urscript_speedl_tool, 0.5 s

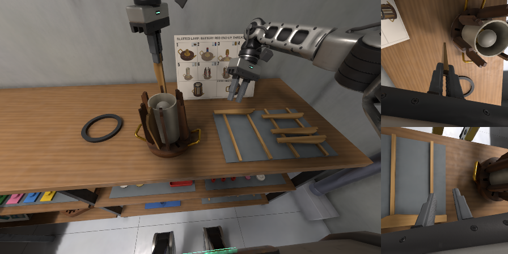R 163 279 394, -23 84 -48, -88 -39 -26, 31. L -102 153 428, 0 100 0, -39 0 -92, 7. Base. Head -5 48. Camera 426, 0 74 67, 100 0 0

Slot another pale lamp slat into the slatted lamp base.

speedl(in_tool([-0.040, -0.004, 0.003, 0.31, -0.04, -0.61]), a=5) # right
rq_move(184) # right
speedl(in_tool([-0.093, 0.119, 0.008, 0.01, 0.00, -0.44]), a=5) # left
rq_move(255) # left
set_base([0.000, 0.000, 0.000])
set_head([0.00, 0.00])
